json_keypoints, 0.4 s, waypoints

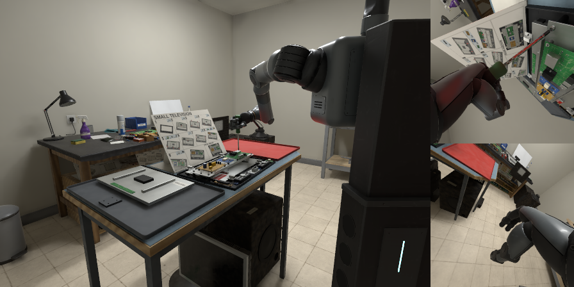R 471 -515 183, 0 0 -100, 84 54 0, 63, tips 16 7 123, 27 86 125, 6 86 125, -16 86 121. L 537 373 182, -92 36 -16, -39 -90 20, 0, tips 23 -35 95, 24 -40 68, 6 -39 65, -13 -36 59. Base. Camera -683 453 370, 98 1 -22, 1 -100 -1
{"right": {"points": [470.7, -515.4, 303.4, 436.0, -537.9, 183.4, 505.2, -493.0, 183.4], "thumb": [16.5, 7.1, 123.4], "index": [27.1, 86.0, 124.7], "middle": [5.6, 86.2, 124.8], "ring": [-16.1, 86.0, 121.2]}, "left": {"points": [646.9, 330.1, 200.4, 532.7, 364.3, 183.7, 540.4, 382.3, 179.7], "thumb": [22.6, -34.8, 94.5], "index": [24.4, -40.1, 68.3], "middle": [5.6, -38.8, 65.4], "ring": [-12.9, -36.4, 59.1]}, "base": [0.0, 0.0, 0.000]}

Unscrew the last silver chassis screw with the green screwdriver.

{"right": {"points": [469.5, -516.2, 303.5, 435.2, -538.5, 183.5, 503.9, -493.8, 183.5], "thumb": [16.7, 7.7, 123.4], "index": [27.3, 85.3, 124.7], "middle": [5.6, 86.8, 124.6], "ring": [-16.3, 86.0, 121.2]}, "left": {"points": [635.0, 309.8, 205.4, 546.4, 389.9, 189.7, 561.1, 402.9, 185.8], "thumb": [22.7, -36.1, 93.7], "index": [24.4, -40.9, 66.2], "middle": [5.6, -40.4, 59.7], "ring": [-12.9, -38.9, 56.4]}, "base": [0.0, 0.1, 0.000]}
